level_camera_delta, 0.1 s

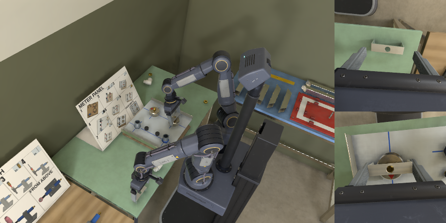R 167 1204 1160, 27 95 -15, -49 0 -87, 85. L -3 1216 691, 0 100 0, -49 0 -87, 102. Base. Camera 1296, 7 70 71, 99 -10 0

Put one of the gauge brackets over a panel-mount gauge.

R500509501500500500490 L500500500 B500500500
